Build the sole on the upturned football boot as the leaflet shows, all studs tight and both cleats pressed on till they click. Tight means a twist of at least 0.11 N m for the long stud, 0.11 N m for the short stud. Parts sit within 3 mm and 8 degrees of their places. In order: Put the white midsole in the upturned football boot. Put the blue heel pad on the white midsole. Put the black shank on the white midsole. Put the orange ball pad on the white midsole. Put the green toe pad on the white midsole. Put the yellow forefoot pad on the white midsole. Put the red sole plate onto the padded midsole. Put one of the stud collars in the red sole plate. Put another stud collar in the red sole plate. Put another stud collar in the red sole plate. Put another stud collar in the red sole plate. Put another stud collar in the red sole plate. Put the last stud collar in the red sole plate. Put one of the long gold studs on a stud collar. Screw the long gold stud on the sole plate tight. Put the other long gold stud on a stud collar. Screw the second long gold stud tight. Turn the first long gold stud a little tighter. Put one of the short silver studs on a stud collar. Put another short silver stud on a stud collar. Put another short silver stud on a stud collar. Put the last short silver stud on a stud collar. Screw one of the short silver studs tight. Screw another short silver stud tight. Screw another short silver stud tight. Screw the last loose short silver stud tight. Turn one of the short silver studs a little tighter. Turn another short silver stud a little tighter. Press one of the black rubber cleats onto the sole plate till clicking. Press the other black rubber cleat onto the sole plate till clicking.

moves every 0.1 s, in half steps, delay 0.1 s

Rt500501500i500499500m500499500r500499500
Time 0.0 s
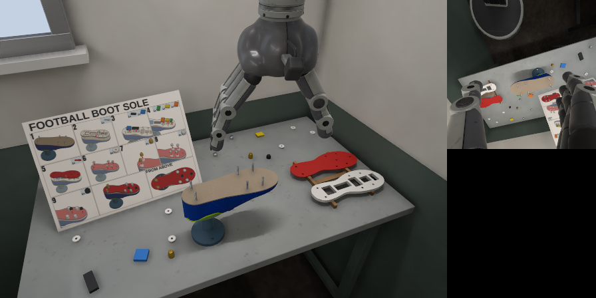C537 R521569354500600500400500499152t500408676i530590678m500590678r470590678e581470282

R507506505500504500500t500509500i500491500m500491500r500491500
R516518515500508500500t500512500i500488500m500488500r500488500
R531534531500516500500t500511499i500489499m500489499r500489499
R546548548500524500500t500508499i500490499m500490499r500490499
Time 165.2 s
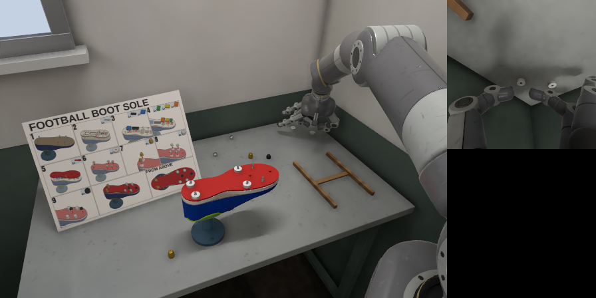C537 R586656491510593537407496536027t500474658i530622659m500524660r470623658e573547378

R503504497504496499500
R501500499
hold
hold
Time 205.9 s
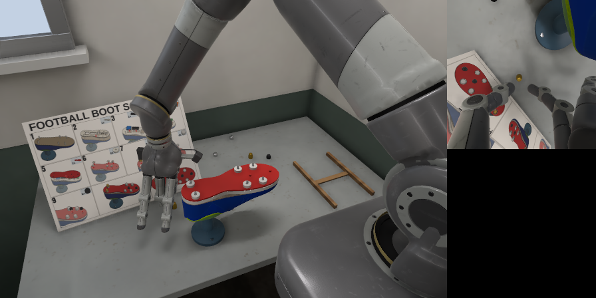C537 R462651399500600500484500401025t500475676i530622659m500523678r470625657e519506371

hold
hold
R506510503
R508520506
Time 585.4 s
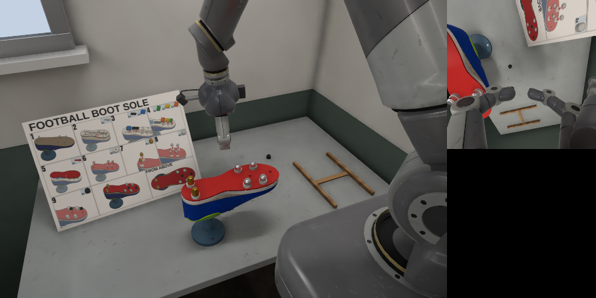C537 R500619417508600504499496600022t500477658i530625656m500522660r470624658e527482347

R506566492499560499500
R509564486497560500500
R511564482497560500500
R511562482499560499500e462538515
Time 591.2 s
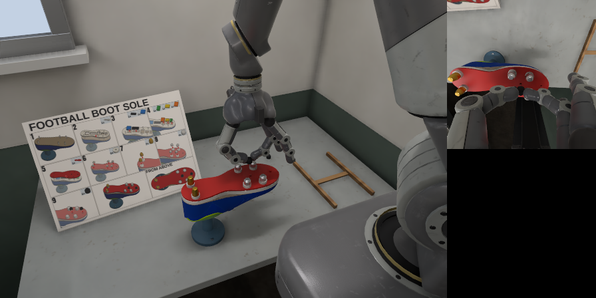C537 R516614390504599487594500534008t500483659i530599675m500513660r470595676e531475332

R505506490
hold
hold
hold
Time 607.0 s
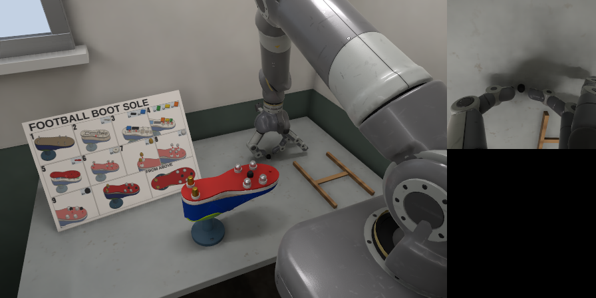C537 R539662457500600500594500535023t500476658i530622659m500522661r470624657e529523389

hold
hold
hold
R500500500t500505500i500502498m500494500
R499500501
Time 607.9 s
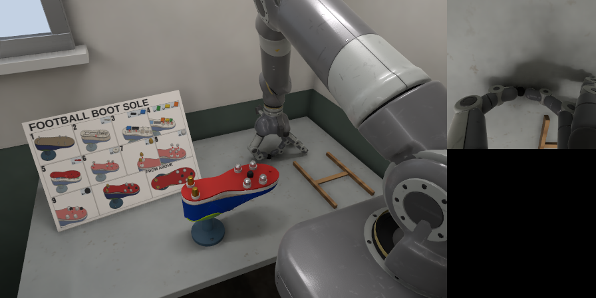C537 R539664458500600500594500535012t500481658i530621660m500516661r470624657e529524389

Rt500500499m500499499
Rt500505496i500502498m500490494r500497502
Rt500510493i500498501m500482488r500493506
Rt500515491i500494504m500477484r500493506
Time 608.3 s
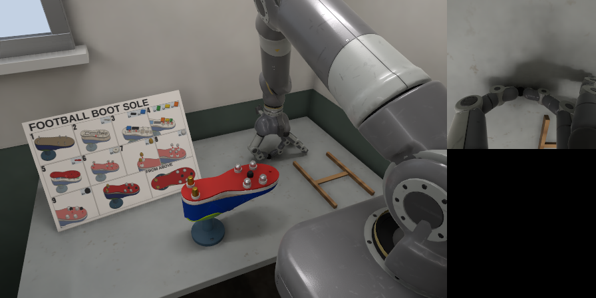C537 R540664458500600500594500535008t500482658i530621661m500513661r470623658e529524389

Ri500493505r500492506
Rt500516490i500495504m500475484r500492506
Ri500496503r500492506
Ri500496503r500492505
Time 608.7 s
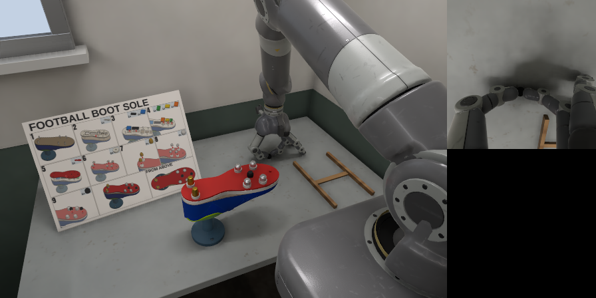C537 R540663458500600500594500535008t500482658i530613667m500513660r470615665e529524389

Rr500492505
Rr500492505
Rr500492505
hold
hold
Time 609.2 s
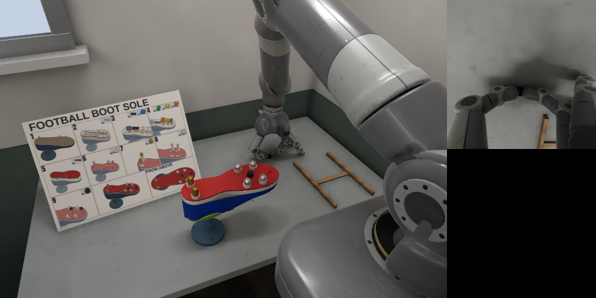C537 R540663458501600500594499535008t500482659i530611668m500513661r470610669e528524389

R497490500i500497502r500492505
R496476496500498503500
R498456483500486503500r500493504
R497440467499470501500
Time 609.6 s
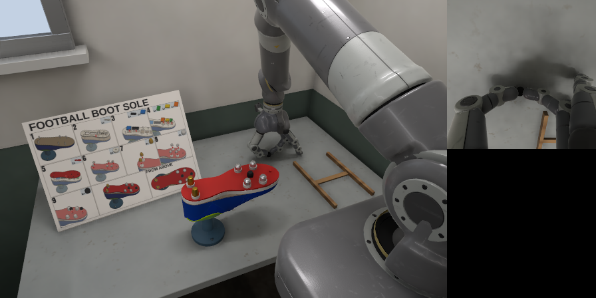C537 R539661457501600500593499536008t500482659i530608670m500513661r470604672e528522388

R493432447499458501500
R488432430499448501500i500499501r500497501
R486430424499444499500
R486430424499444499500
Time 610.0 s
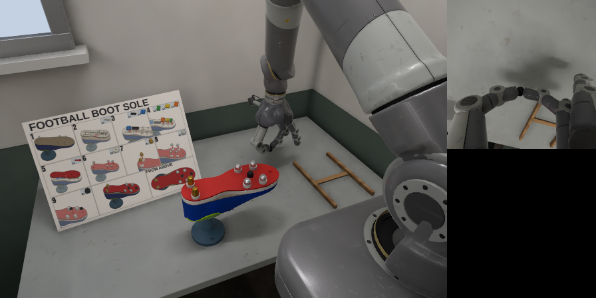C537 R538645444500600501575500566008t500482659i530608670m500513661r470599675e532505379

R486430424497446500500r500496501
R487430423497446500500
R487432423497444500500
R486436421499444499500
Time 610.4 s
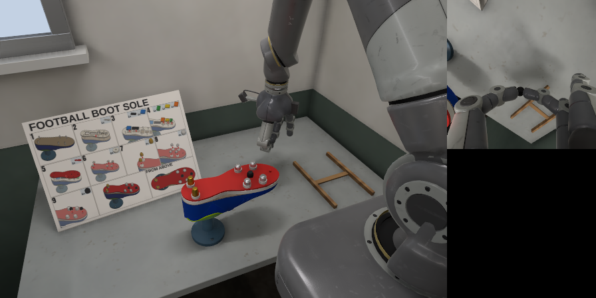C537 R534629427499600501542499591008t500482659i530606672m500513661r470594676e537488364

R484440420497444497500
R486444416496446498500
R486454410497446500500
R488468409497446500500
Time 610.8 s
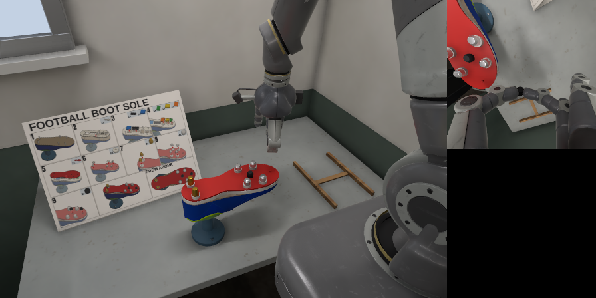C537 R532618412500600501506499600008t500482659i530606672m500513661r470594676e545475346

R489486419497454500500
R491502436499464499500
R492510459499476499500
R496510474497488500500
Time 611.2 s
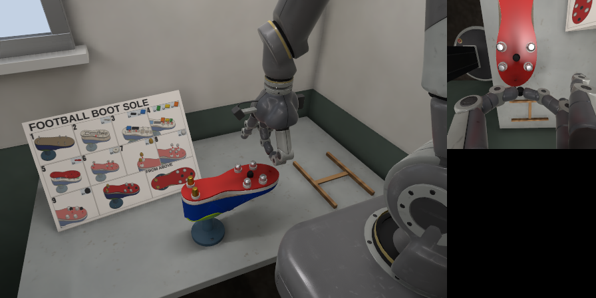C537 R529614393500600501468499595008t500482659i530606672m500513661r470594676e552470334

R498506489497496500500
R500502497
hold
hold
hold
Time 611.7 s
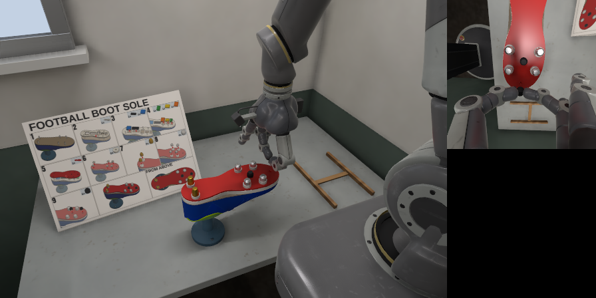C537 R529615391500600500465500594008t500482659i530606672m500513661r470594676e552469333

R500512500
R500522500
R499524499
R499522499
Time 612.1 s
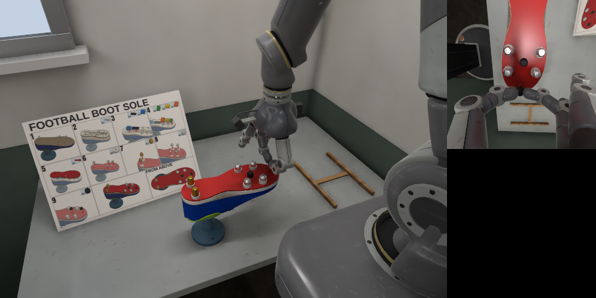C537 R529619391500600500466500594008t500482659i530606672m500513661r470594676e550470335

R499516499
R501510501
R501510501
R501510499
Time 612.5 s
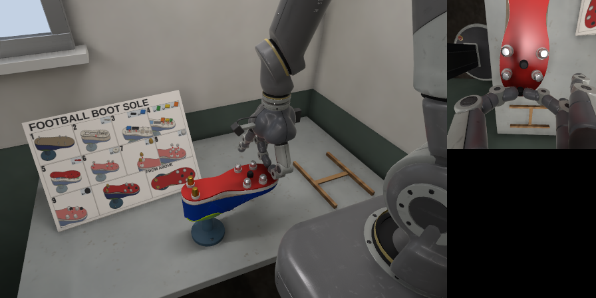C537 R529622391500600500466500594006t500482658i530606672m500512661r470594676e548471338

R501510499t500517490i500502498
R501512499
hold
hold
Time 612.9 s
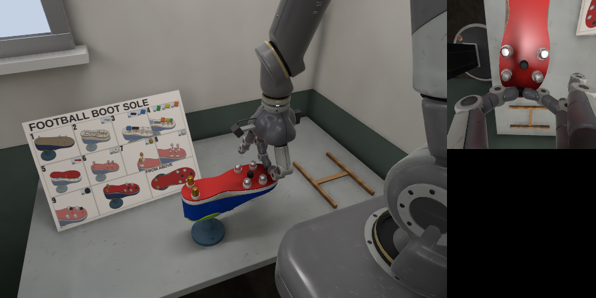C537 R529623391500600500466500594007t500482658i530603673m500512661r470594676e548472339

R501502499
R501496499
hold
hold
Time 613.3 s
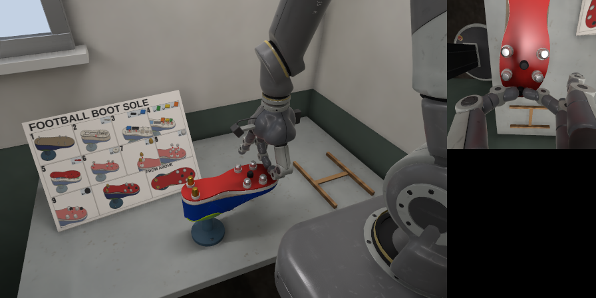C537 R529622391500600500466500594006t500483659i530602674m500513661r470594676e548472338

Rt500512492i500505497m500480487
Rt500504497i500502499m500493496
Rt500499500i500501500m500501500
Rt500498500i500499500m500502500
Rt500496500m500503500
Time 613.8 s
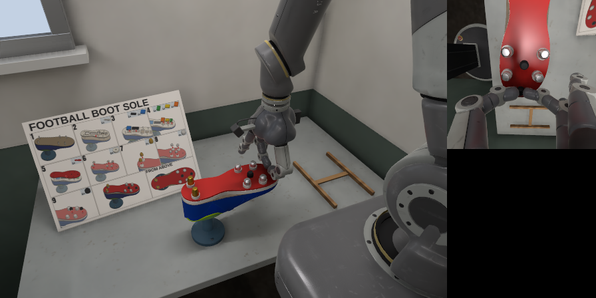C537 R529622391500600500466500594007t500483659i530603674m500513662r470594676e548472338

Rt500495500m500505500
Rt500493500i500512493m500509499r500514493
Rt500495499i500516489m500507499r500520489
Rt500498499m500504499
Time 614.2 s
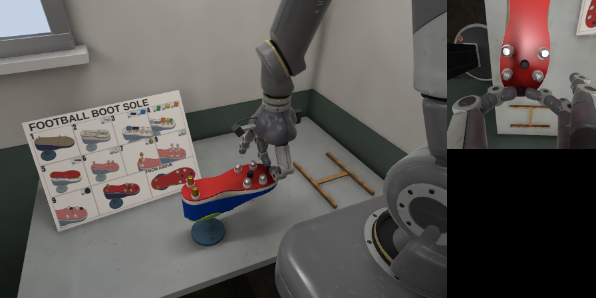C537 R529622391500600500466500594017t500478659i530604673m500518661r470597675e548472338

Ri500506496r500517488
Ri500512490
Rr500509493
Rr500505496
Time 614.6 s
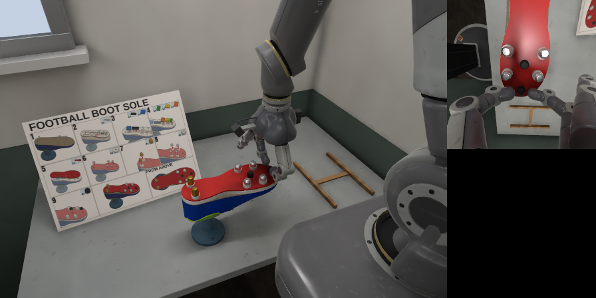C537 R529622391500600500466500594023t500476658i530616664m500522660r470619661e548472338

hold
hold
R500484500i500501499
R500466500
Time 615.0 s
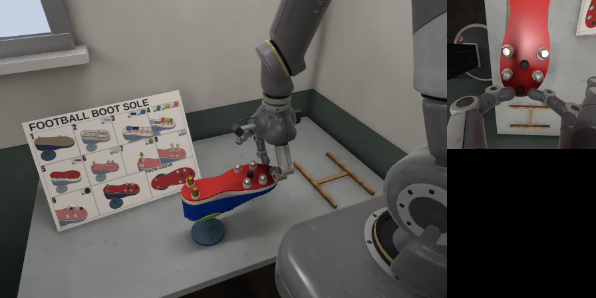C537 R529622391500600500466500594023t500476658i530624658m500522660r470624658e548472338

R501446499
R501430499
R500418500
R499414501
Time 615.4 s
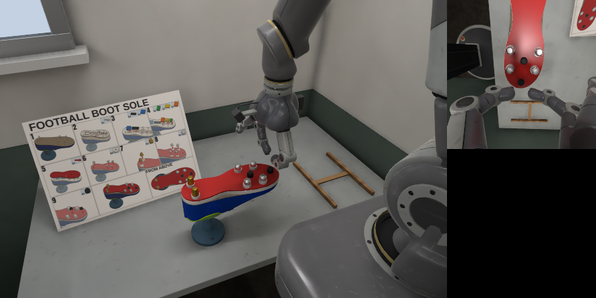C537 R529613391500600500466500594023t500476658i530625657m500522660r470624657e554468329

R499426501
R499442501
R499462501
R500478500
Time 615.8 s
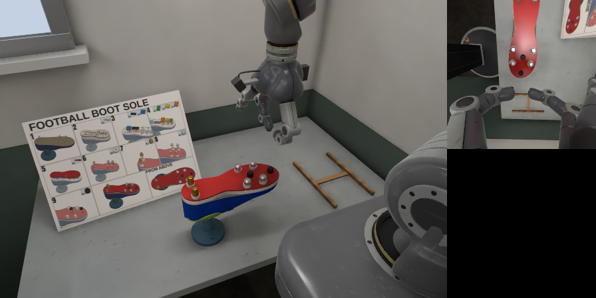C537 R529596391500600500466499594023t500476658i530625657m500522660r470624657e562466319

R500492500
hold
hold
hold
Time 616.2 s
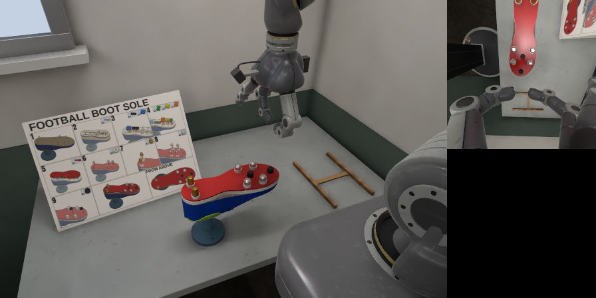C537 R529592391500600500466500594023t500476658i530625657m500522660r470624657e563465318

hold
hold
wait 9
R500498500
hold
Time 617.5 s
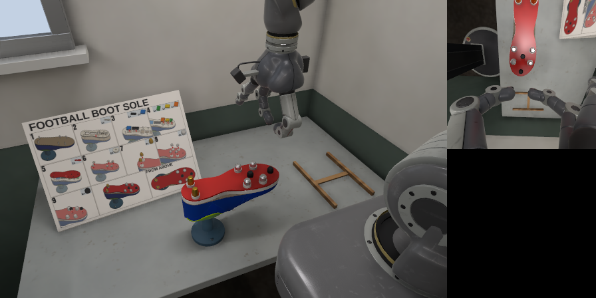C537 R529592391500600500466500594023t500476658i530625657m500522660r470624657e562466318

done
